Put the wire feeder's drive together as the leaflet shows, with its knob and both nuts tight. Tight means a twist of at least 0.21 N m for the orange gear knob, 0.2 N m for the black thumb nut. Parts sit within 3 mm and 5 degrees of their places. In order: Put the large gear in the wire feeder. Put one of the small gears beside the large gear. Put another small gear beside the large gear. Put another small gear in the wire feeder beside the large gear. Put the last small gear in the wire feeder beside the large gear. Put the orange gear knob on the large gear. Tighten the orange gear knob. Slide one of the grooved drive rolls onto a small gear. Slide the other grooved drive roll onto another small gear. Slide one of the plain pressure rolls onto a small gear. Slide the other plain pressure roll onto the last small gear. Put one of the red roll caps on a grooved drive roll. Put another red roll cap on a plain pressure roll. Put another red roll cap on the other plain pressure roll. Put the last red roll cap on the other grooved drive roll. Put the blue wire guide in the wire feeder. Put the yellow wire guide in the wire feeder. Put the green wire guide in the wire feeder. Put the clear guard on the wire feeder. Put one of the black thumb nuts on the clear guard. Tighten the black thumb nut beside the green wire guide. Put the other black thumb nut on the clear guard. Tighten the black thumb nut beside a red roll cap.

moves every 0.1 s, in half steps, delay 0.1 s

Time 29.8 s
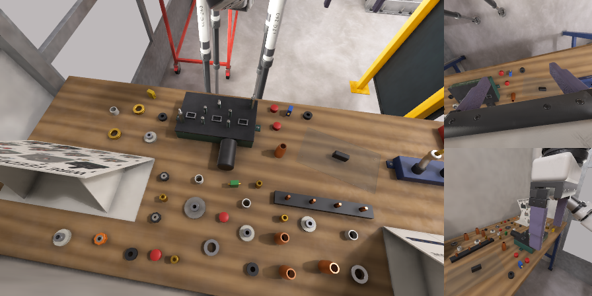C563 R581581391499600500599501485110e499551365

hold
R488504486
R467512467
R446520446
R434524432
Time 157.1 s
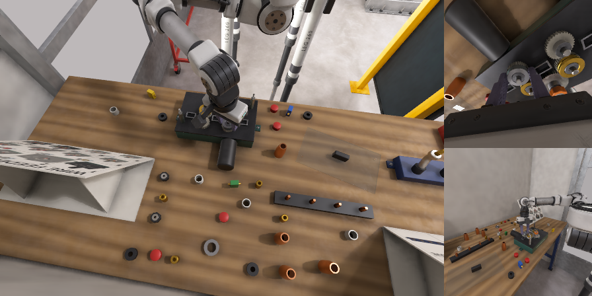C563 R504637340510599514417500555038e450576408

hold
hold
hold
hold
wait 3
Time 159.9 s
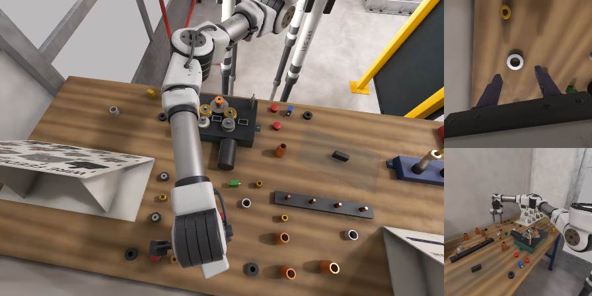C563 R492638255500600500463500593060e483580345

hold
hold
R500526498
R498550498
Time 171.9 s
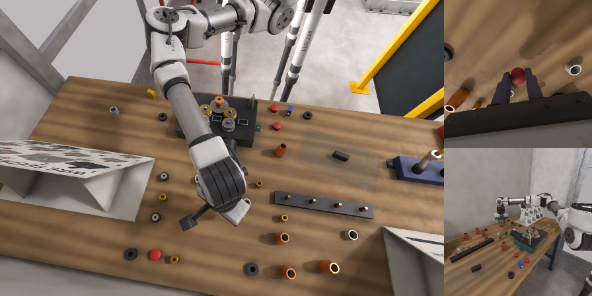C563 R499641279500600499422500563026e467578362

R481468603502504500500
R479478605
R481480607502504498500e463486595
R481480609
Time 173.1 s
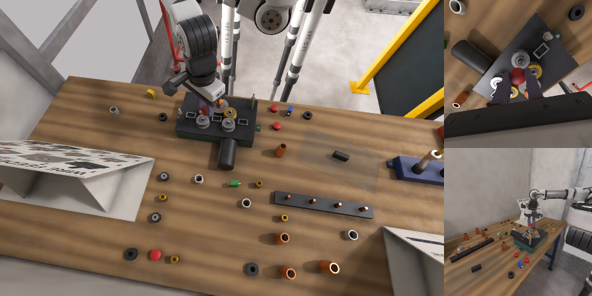C563 R486626348500600500427500569026e454566434

R495532534
R498526514
hold
hold
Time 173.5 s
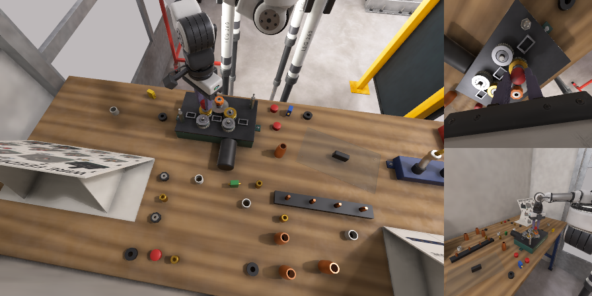C563 R485630353501600500428500569026e454568438

hold
hold
R500504500
R498508500
R498512500
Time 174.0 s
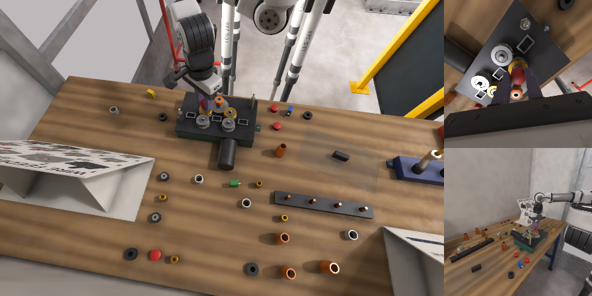C563 R485631353501600500428500569026e454568438

R500512498
R500510500
R500510500
R500510500
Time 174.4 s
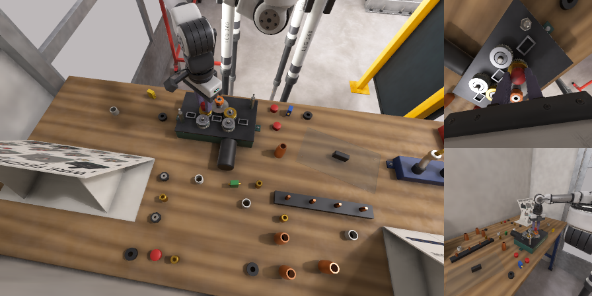C563 R485633353501600500428500569026e454569438

R500510500
R500512500
R500514500
hold
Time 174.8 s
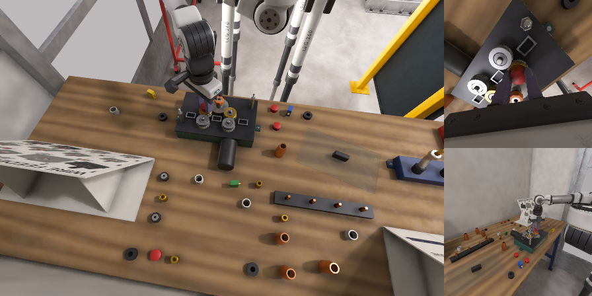C563 R485634353501600500428501569026e454570438

hold
R498508500e498510500
R498504500
R498500500
R500496500
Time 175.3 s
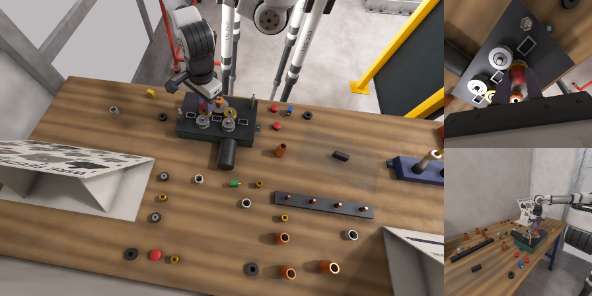C563 R485634353501600500428501569026e454571438

hold
hold
R500500500
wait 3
R500500500500500500510
R500500500500500500508
hold
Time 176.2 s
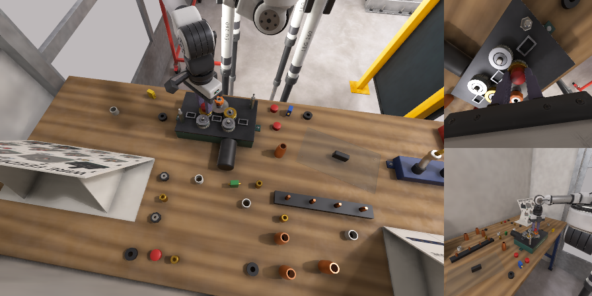C563 R485634353501600500428501569026e454571438

hold
hold
hold
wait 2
R495480482
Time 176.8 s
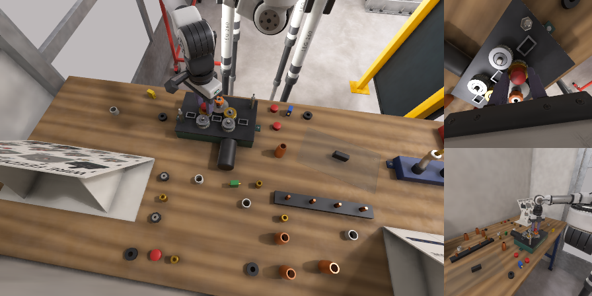C563 R485634353501600500428501569034e454571438

R489464462500496500513
R487474448502474500500
R486490442504452498500
R484502440506442498500
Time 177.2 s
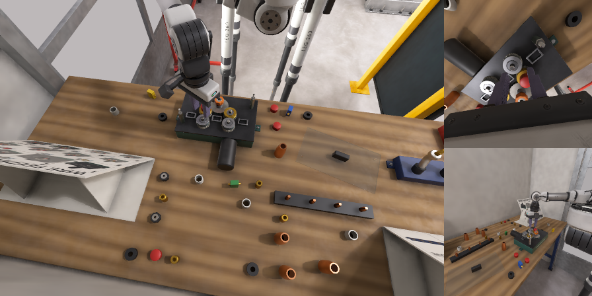C563 R483629343501600502416500555042e452570428

R484504442506442498500
R484504442506442498500
R484504442504440498500
R484504442504440500500
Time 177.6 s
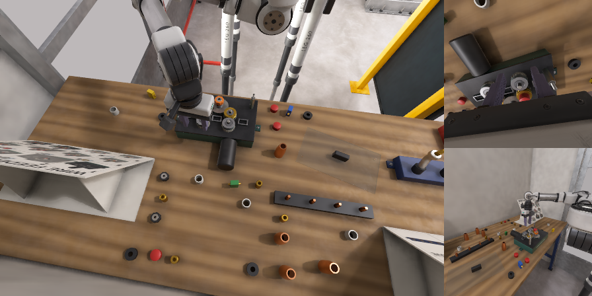C563 R479630332502600507402500519047e450573416

R482506442506442502500
R482506442506442502500
R482504442504442502500
R482504440504440504500
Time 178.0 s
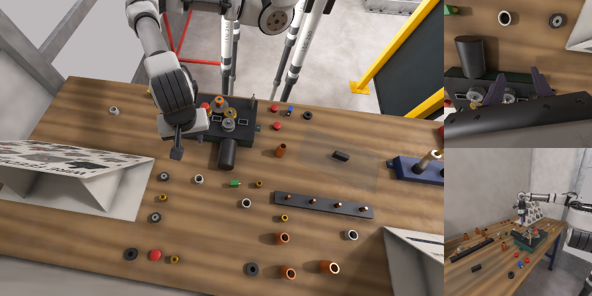C563 R475631318497599511405501469047e451576398

R482506440504440504500
R482506440504442504500
R480504441504442504500
R482504440504440506500
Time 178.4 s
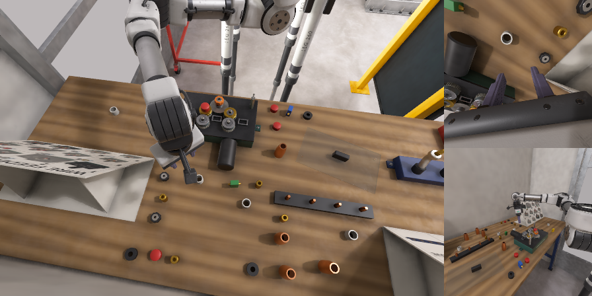C563 R471633306490599513424501436047e453577389

R482504438502440506500
R482504438500440506500
R480506439500442506500
R480506439500442508500
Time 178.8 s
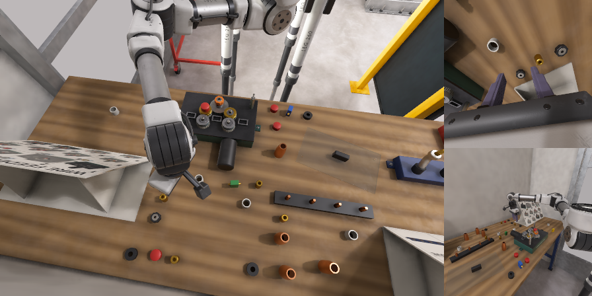C563 R467634293482598509459501409047e457577378

R482504436500440508500
R484504436500440508500
R484504436498440506500
R482506436496440506500
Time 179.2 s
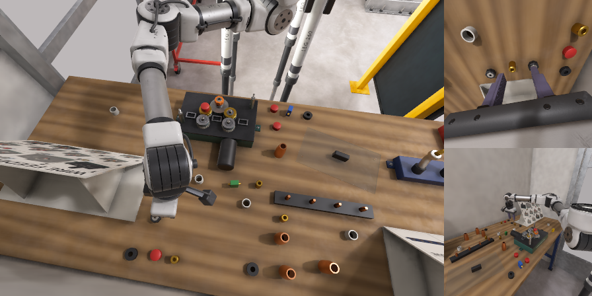C563 R463635279475597500503501400047e461578370

R482506436496442508500
R484504436496442508500
R484504436496440506500
R486504434494440506500
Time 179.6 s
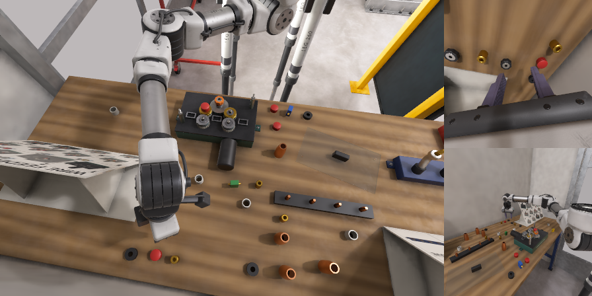C563 R459636264474595485550501414047e465581363

R486504434494444506500
R486504438496454504500
R488504446496466502500
R493502466
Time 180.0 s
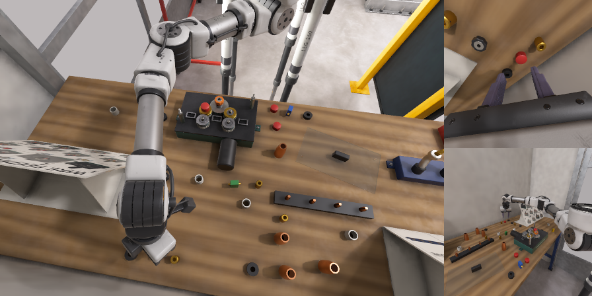C563 R456637252478594476575501434047e468584358

R498500488498496500500
hold
hold
R500526502
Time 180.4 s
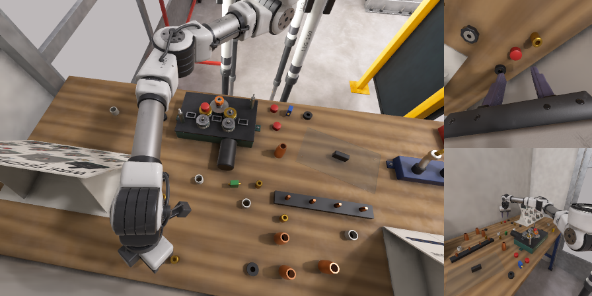C563 R456637249479594474578500438047e471585356

R502550504
R502558502
R500552500
R500542500
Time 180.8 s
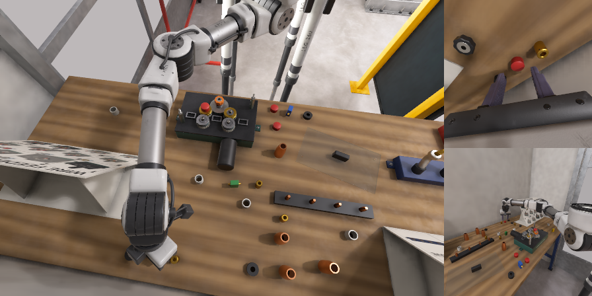C563 R456648250479594474578500438047e469590356

R500532502
R500518502
hold
hold
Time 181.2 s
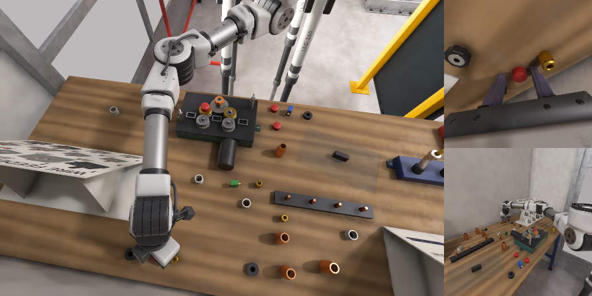C563 R456652250479594474578500438047e469592356

R500498500500500500469
hold
hold
hold
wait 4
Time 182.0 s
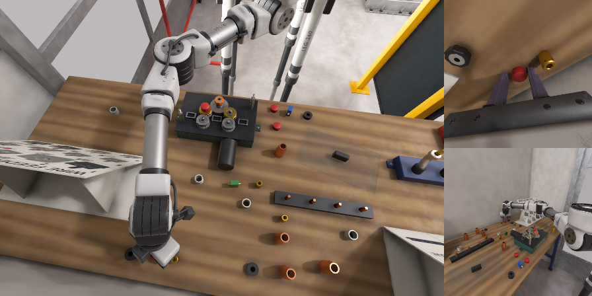C563 R456652250479594474578500438027e469592356

hold
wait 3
R504480514
R511460534
R516456562500496500500
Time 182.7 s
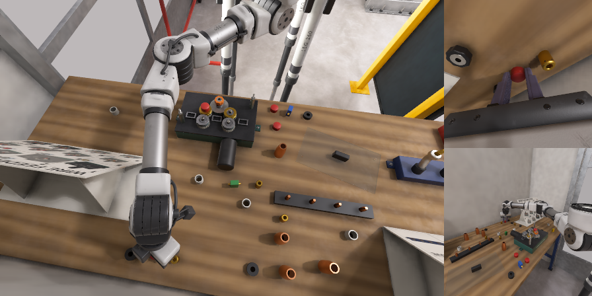C563 R457651251479594474578500438026e468591358

R522466585500494500500e446480580
R527474597500494500500
R529478601502494500500
R529480601502494500500
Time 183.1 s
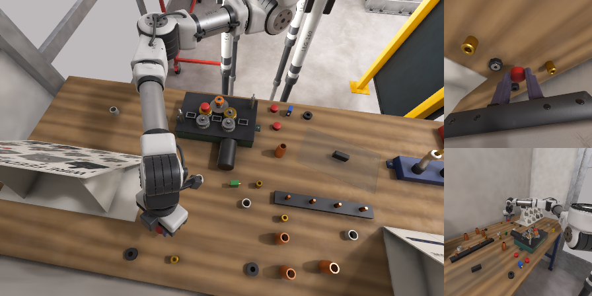C563 R462642270479594472581500441026e456584379

R529480599502494498500
R529480601502494498500
R529480601502494500500
R529480601502494500500
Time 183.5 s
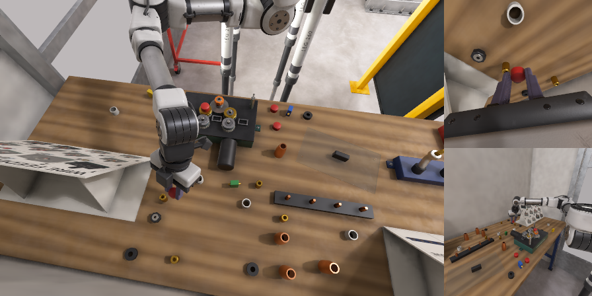C563 R469638292481594471583500444026e450579398

R529480601502494500500e488490586
R529480601502494500500
R529480599502494498500
R529480599502494498500
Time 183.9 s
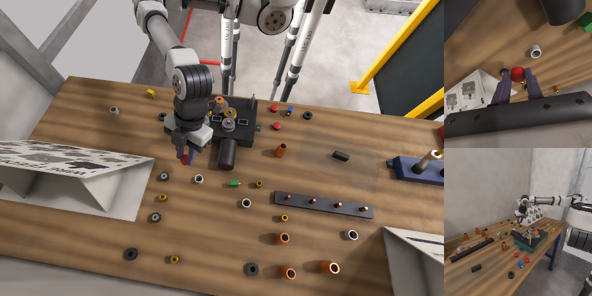C563 R475633314482594470585500448026e449577417

R529480601502494500500
R527482597502494500500
R525486587
R520500567
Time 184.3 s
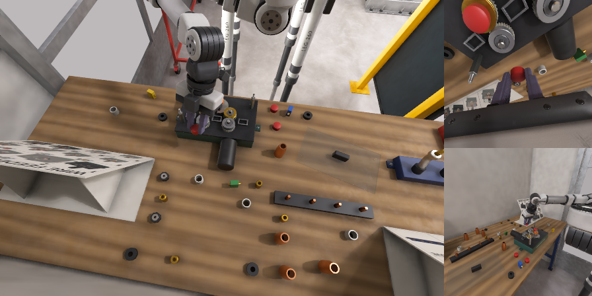C563 R481629332483594470587500451026e451575432

R513510546
R507508522
R502502506500498500500
hold
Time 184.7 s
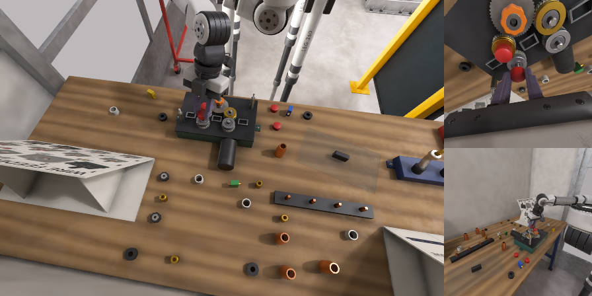C563 R484629343484594470588500452026e453576442

hold
R500502500
R500506500
R500508500
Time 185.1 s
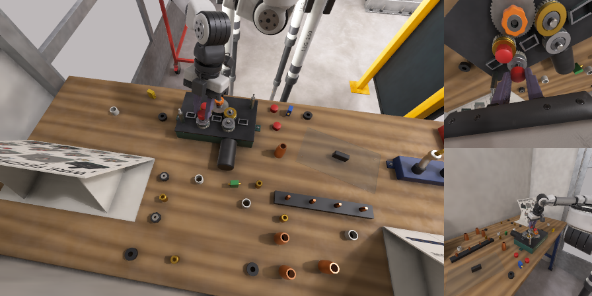C563 R484630343484594470588500453026e453577442

R500510500
R500510500
R500510500
R500512500
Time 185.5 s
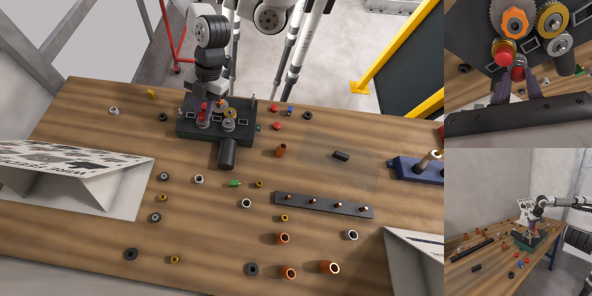C563 R484632343484594470588500453026e453578442

R500510500
R500510500
R500510500
R500514500
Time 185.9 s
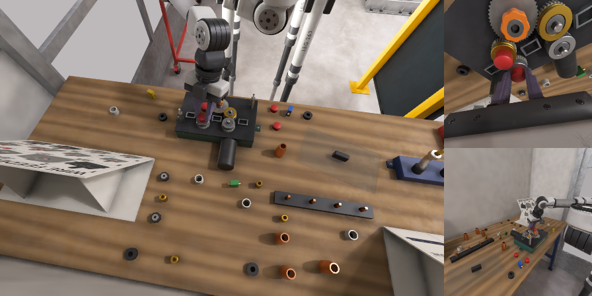C563 R484633343484594469588500453026e453578442

hold
hold
R500510502
R500504502
R500500502
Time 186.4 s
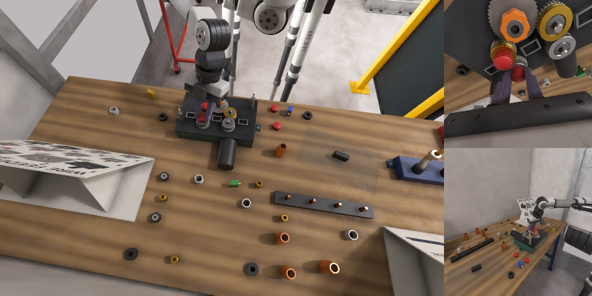C563 R484634343484594469588500453026e453579442

R500496500
hold
hold
R500500500
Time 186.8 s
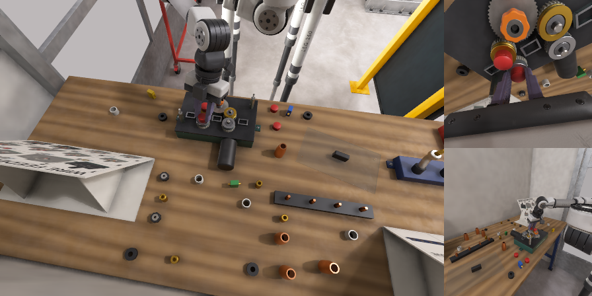C563 R484634343484594470588500453026e453578442

hold
hold
hold
R500500500500500500510
R500500500500500500508
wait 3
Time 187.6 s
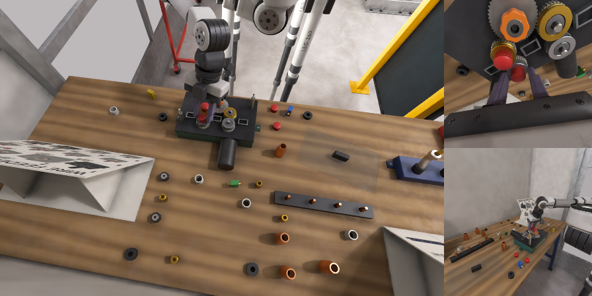C563 R484633343484594470588500453036e453578442

hold
hold
hold
R508472500
R522448495502500500513
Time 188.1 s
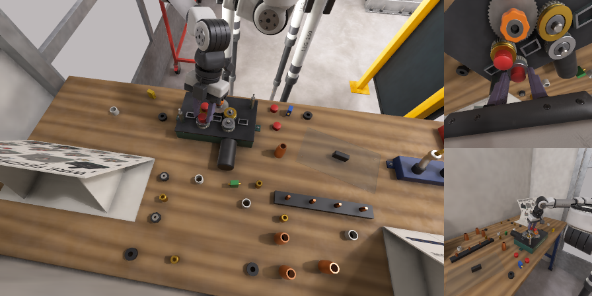C563 R484633343484594470588500453034e453578442

R556458488504494498500
R586484482506486496500
R601502477508482496500
R605510477510482496500
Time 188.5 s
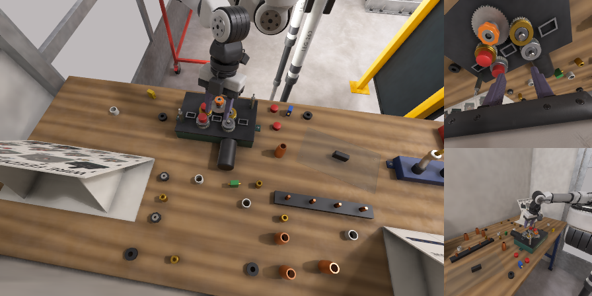C563 R501626339488595473592500460047e451570427

R605514479510482496500
R605514479510482496500
R605512477510482496500
R605514477510482496500
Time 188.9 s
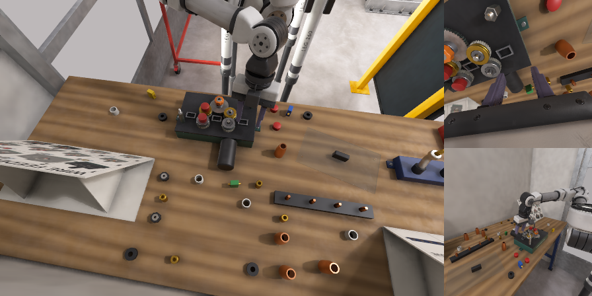C563 R521628335493597478596500471047e452566407

R605514477510482496500
R603512479510482498500e540526371
R603512479508484498500e548536375
R603514479510484498500
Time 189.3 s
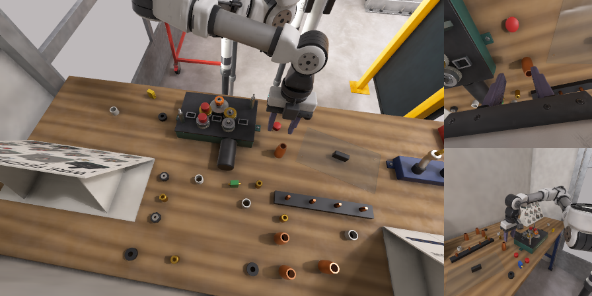C563 R546632329498599486599500485047e463568372

R603512479510482498500
R603512479510482498500
R603512479508482498500
R603512479508482498500
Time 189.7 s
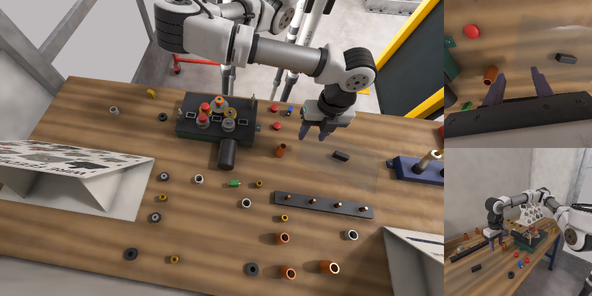C563 R569635325500600493600500498047e481569350

R601510479510482500500
R596510481510484500500
R580510484506488500500
R560508486502494500500
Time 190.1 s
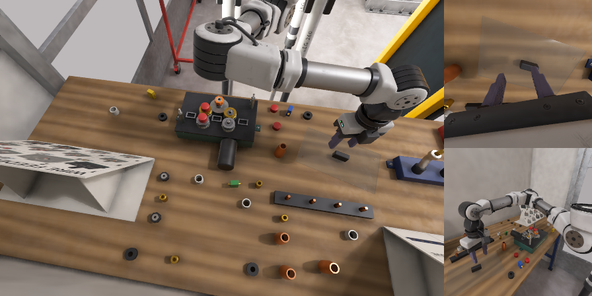C563 R587637321500600500600500509047e496571339

R534502491500496498500
hold
R500500500
hold
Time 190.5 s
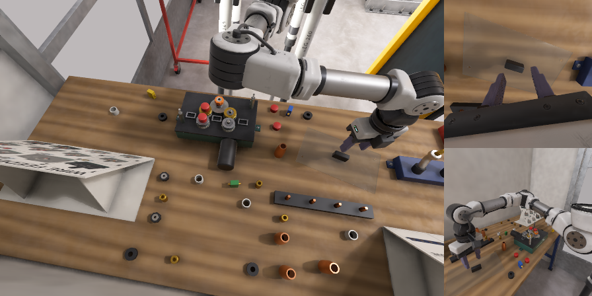C563 R593638319500600500599500512047e503572335

hold
B499497500
B497491500
B494483500
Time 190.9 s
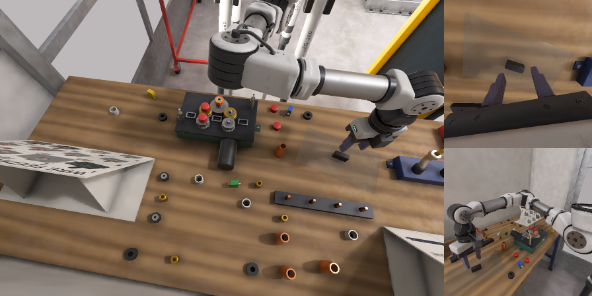C563 R592638320500600500599500512047e502572336

B491477500
B489472500
B488467500
B487464500
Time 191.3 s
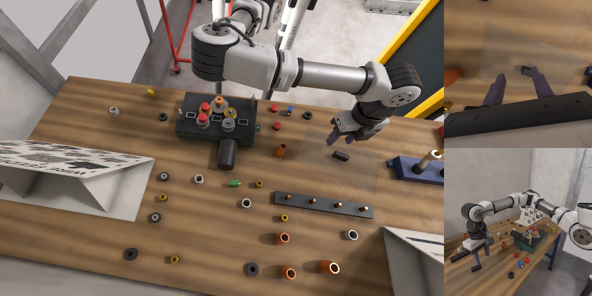C563 R581638326500600500599500512047e491572342

B486461500
B486460500
B485459500
B485460500
